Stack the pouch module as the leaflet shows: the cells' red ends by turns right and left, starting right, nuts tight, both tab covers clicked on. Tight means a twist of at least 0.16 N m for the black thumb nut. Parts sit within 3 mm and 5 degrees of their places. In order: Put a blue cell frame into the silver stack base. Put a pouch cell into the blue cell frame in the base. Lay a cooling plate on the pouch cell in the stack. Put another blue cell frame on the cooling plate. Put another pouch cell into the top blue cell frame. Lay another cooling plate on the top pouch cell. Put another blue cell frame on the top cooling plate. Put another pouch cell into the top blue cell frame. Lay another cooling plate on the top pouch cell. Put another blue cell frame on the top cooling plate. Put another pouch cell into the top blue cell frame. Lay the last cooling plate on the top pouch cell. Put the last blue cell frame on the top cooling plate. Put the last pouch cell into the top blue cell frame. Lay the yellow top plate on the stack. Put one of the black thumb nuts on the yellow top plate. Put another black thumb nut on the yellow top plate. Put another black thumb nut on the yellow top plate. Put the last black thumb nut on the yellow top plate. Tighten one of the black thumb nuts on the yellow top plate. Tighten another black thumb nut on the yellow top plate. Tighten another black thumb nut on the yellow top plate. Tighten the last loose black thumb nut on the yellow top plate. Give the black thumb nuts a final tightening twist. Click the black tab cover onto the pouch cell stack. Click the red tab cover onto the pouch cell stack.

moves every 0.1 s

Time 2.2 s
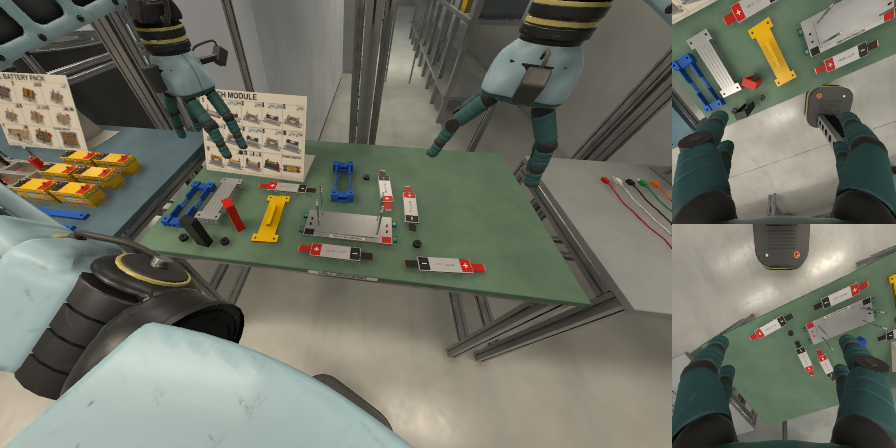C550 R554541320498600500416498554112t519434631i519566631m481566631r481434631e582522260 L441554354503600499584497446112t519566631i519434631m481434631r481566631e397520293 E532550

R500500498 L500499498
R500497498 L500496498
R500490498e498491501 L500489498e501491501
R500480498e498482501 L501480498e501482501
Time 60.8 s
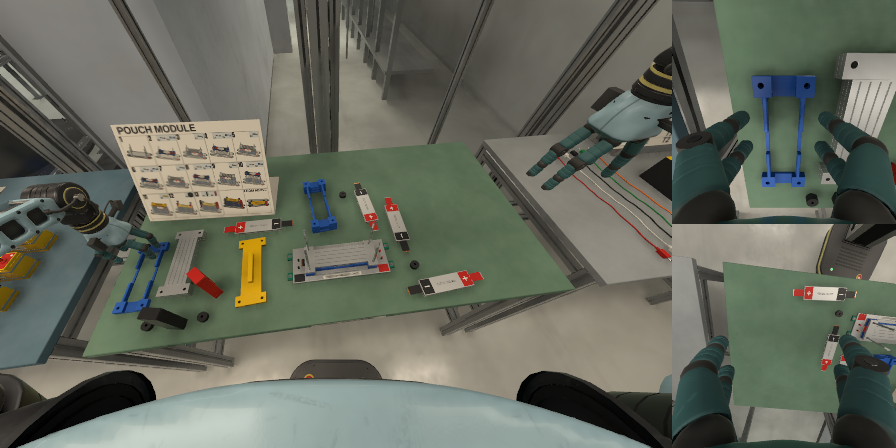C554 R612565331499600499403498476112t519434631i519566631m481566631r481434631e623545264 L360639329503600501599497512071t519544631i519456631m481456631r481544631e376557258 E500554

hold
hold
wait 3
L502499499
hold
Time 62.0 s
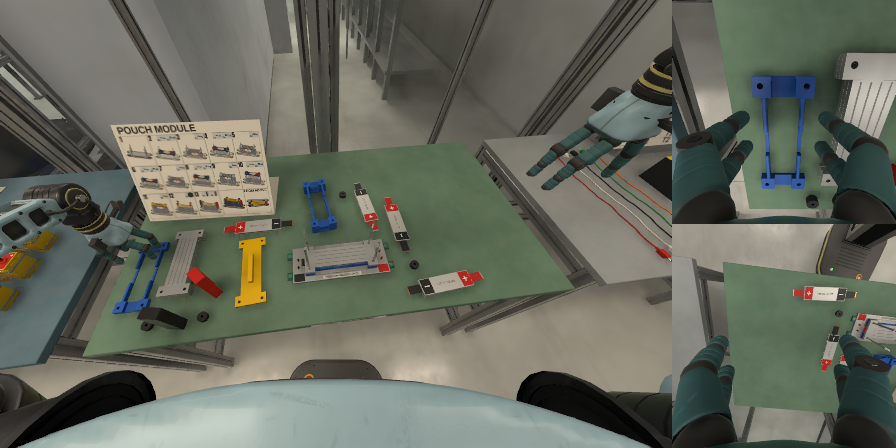C554 R612565331498600499403498476112t519434631i519566631m481566631r481434631e623545264 L360640330503600501599497512071t519544631i519456631m481456631r481544631e376557258 E500554

L500522498
L500525498
L500523498
L500519498
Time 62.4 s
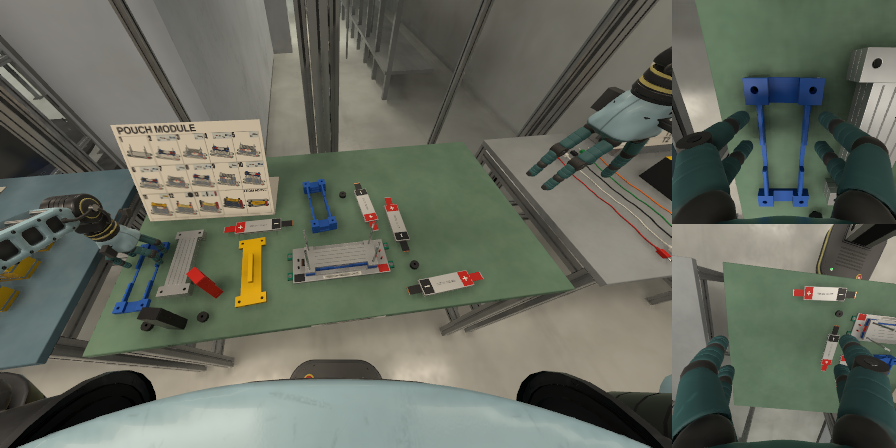C554 R612565331499600499403498476112t519434631i519566631m481566631r481434631e623545264 L360648329503600501599497512071t519544631i519456631m481456631r481544631e377560260 E500554

L500512498
hold
hold
Lt500496500i500505500m500505500r500495500
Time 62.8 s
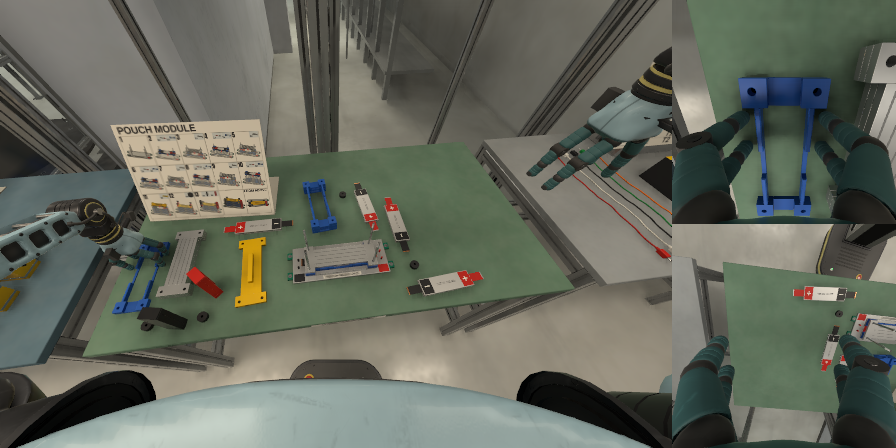C554 R612565331499600499403498476112t519434631i519566631m481566631r481434631e623545264 L360651329503600501599497512071t519544631i519456631m481456631r481544631e378561261 E500554

hold
Lt500496500i500505500m500505500r500495500
Lt500496500i500505500m500505500r500495500
Lt500496500i500505500m500505500r500495500
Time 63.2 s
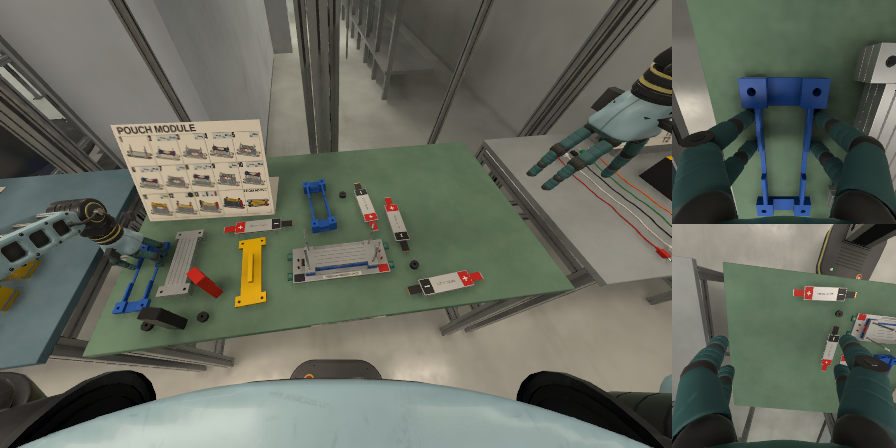C554 R612565331499600499403498476112t519434631i519566631m481566631r481434631e623545264 L360651329503600501599497512060t519538631i519462631m481462631r481538631e378561261 E500554

Lt500495500i500505500m500505500r500495500
Lt500495500i500505500m500505500r500499500
Lt500498500r500496500
Lt500493498i500512498m500512498r500487498
Lt500488497i500520496m500520496r500479496
Lt500486498i500521496m500521496r500478496
Lt500487498
hold
Li500521496
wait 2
L501489499
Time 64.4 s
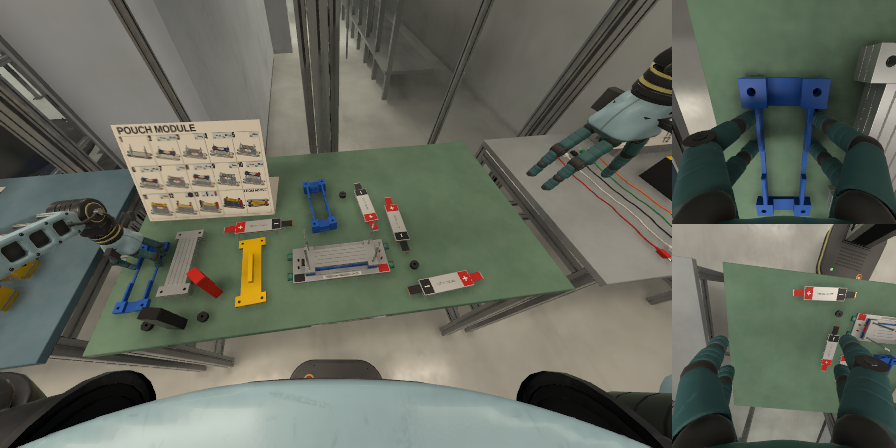C554 R612565331499600499403498476112t519434631i519566631m481566631r481434631e623545264 L360651329503600501599497512054t519535631i519465631m481465631r481535631e378561261 E500554

L503478499500499500500
L509464499500497500500
L515456498500494500500
L521457498500492500500
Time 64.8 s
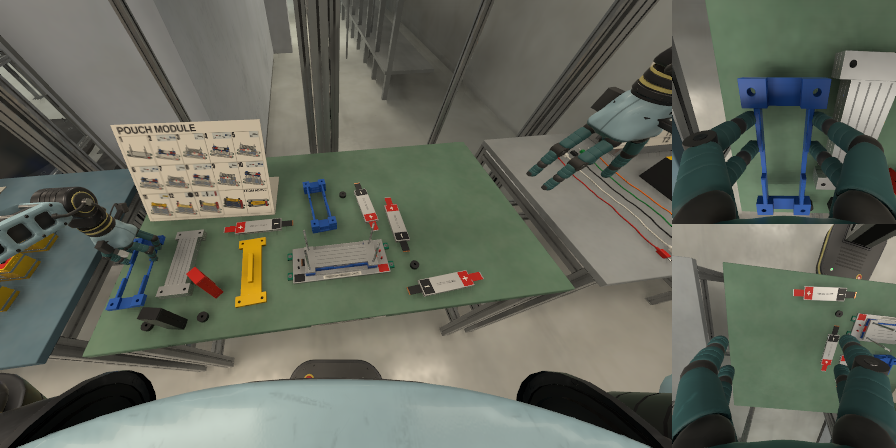C554 R612565331499600499403498476112t519434631i519566631m481566631r481434631e623545264 L363639329502600502599498516054t519535631i519465631m481465631r481535631e376557257 E500554

L525460498500491500500
L531462498499490499500
L535460498499489499500
L535462498499488499500
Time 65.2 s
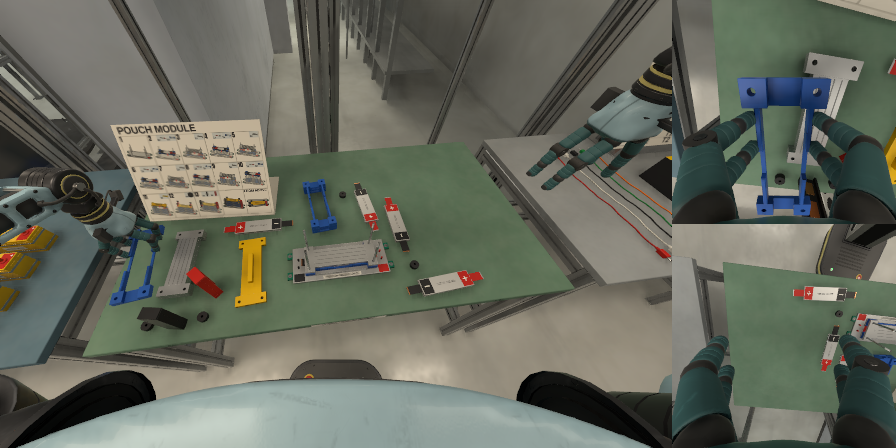C554 R612565331499600499403498476112t519434631i519566631m481566631r481434631e623545264 L373627329502600502596498527054t519535631i519465631m481465631r481535631e374553253 E500554

L533465498500489500500
L535469498500488500500
L539473499500487500500
L544481500499485499500
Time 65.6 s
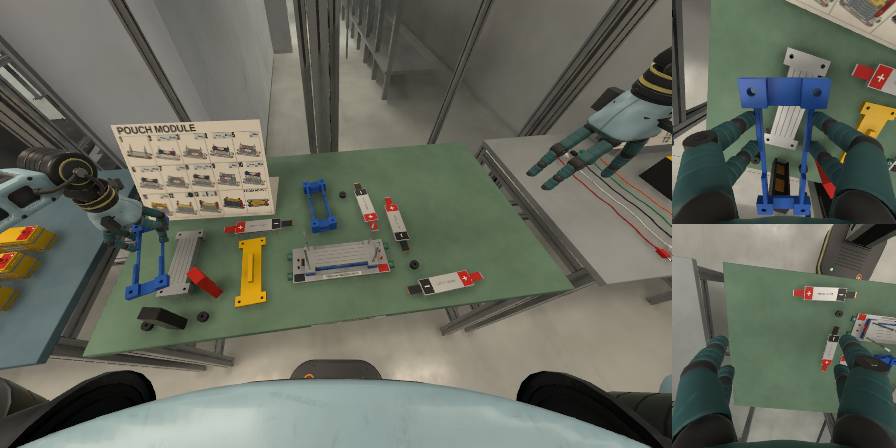C554 R612565331499600499403498476112t519434631i519566631m481566631r481434631e623545264 L384617329501600502591498540054t519535631i519465631m481465631r481535631e374551251 E500554

L546488500499485499500
L546492499499485499500
L545494498500485499500
L546494498500485499500
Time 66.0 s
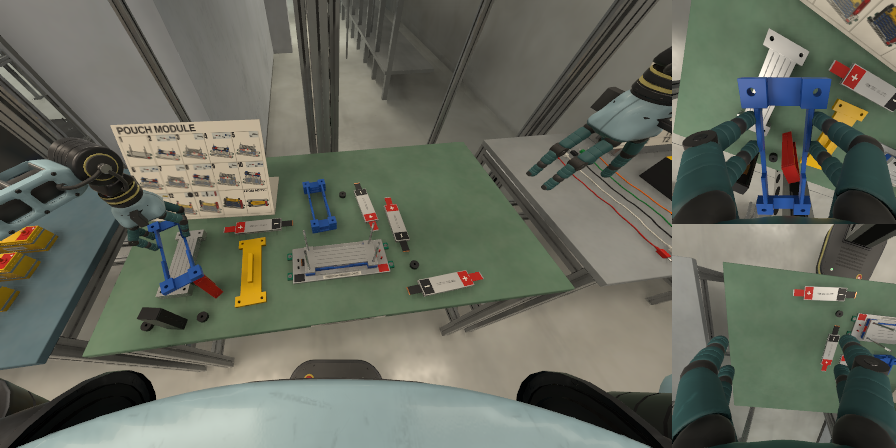C554 R612565331499600499403498476112t519434631i519566631m481566631r481434631e623545264 L399614328501600502583498556054t519535631i519465631m481465631r481535631e374552254 E500554

L548495498500485500500
L548496498500485500500e506503521
L547497498500485500500e507502522
L544497499500485499500
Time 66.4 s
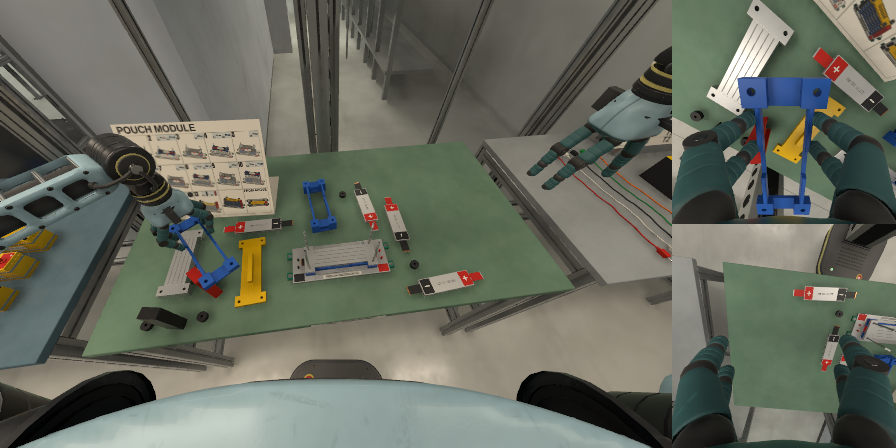C554 R612565331499600499403498476112t519434631i519566631m481566631r481434631e623545264 L414613328500600503572498569054t519535631i519465631m481465631r481535631e376553260 E500554

L542496499500485499500
L543497499499485499500
L545497499500485499500
L546497499500484500500
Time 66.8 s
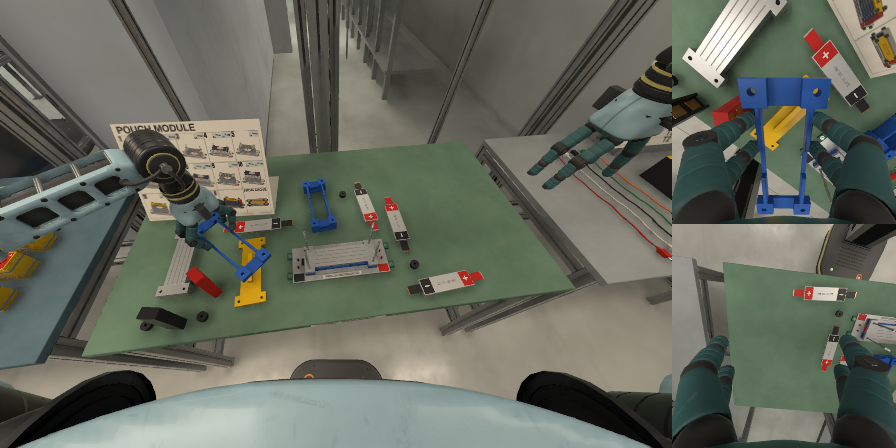C554 R612565331499600499403498476112t519434631i519566631m481566631r481434631e623545264 L428612328501600502559498581054t519535631i519465631m481465631r481535631e379554267 E500554

L546496499500484500500
L545496499500485500500
L543496498500486499500
L543496498500486499500
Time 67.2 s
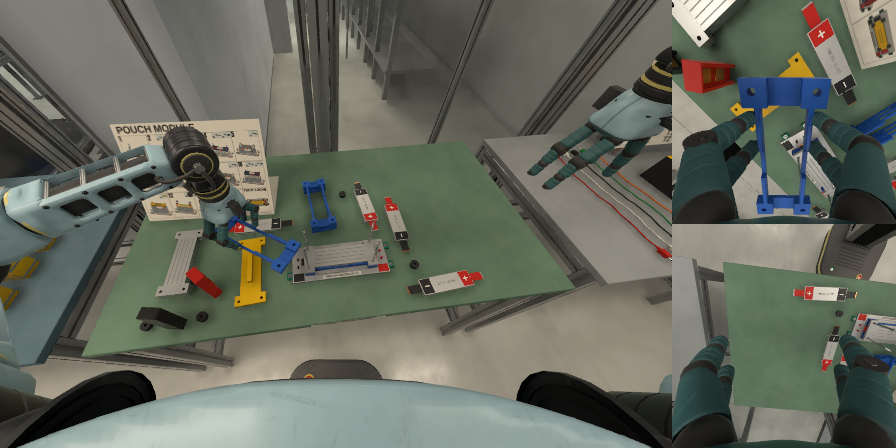C554 R612565330499600499403498476112t519434631i519566631m481566631r481434631e623545264 L442611328500600502544498590054t519535631i519465631m481465631r481535631e384556276 E500554

L544496497500485499500
L546497498500484499500e525502529
L546498499500484499500
L544499499500485500500
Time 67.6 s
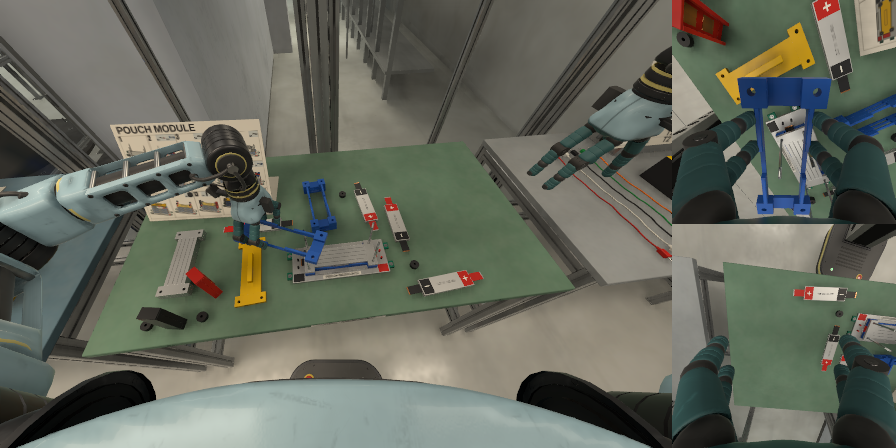C554 R612565330499600499403498476112t519434631i519566631m481566631r481434631e623545264 L457610328500600502528498596054t519535631i519465631m481465631r481535631e392557286 E500554

L542499497500486500500
L543498497500485500500
L546497497500485499500
L547496498500484499500
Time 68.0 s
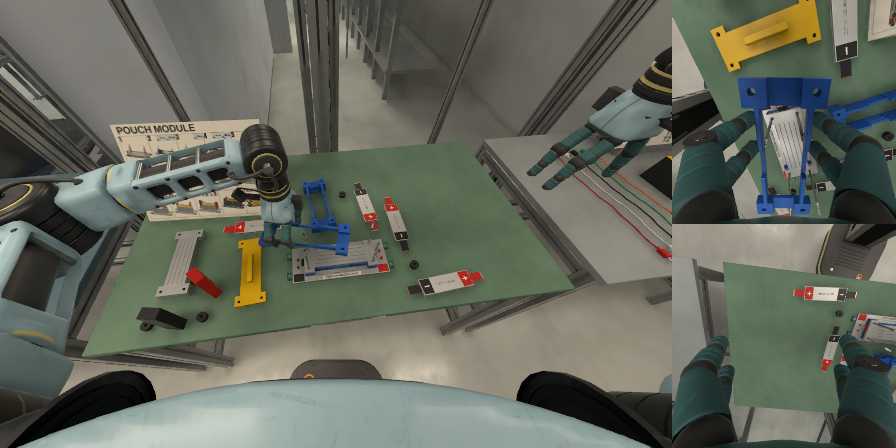C554 R612565330499600499403498476112t519434631i519566631m481566631r481434631e623545264 L472610327499600502511498599054t519535631i519465631m481465631r481535631e402558294 E500554

L547496499501485499500
L544497499501485499500
L541500499501486499500
L532506499500489499500
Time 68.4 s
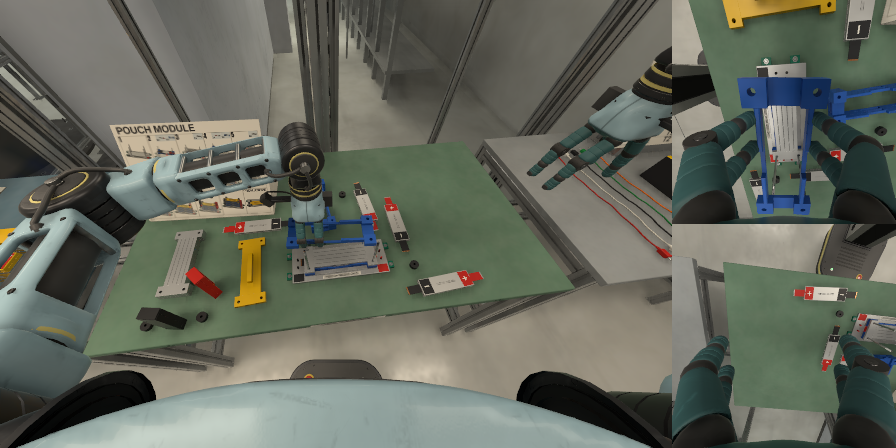C554 R612565330498600499403498476112t519434631i519566631m481566631r481434631e622545264 L486610327499600502494498600054t519535631i519465631m481465631r481535631e414559301 E500554

L523511499500492499500
L513510498
L506505498
L501501499501499500500
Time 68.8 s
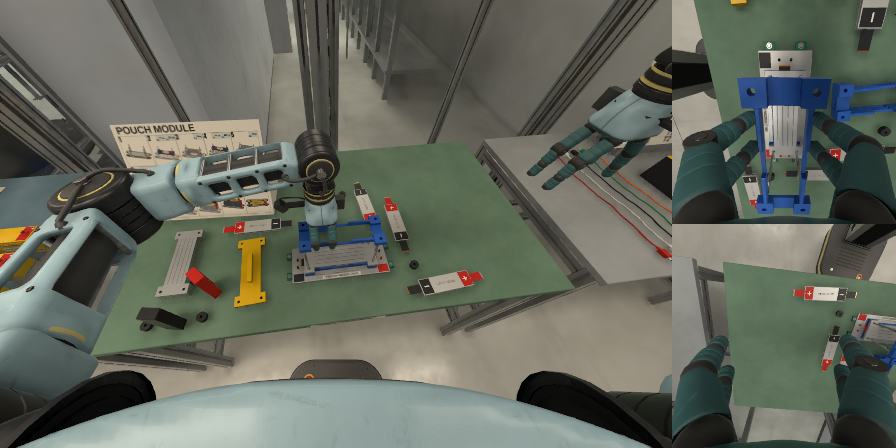C554 R612565330498600499403498476112t519434631i519566631m481566631r481434631e622545264 L491612326499600502489498599054t519535631i519465631m481465631r481535631e420561302 E500554

hold
L499500499
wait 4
L498499498
hold
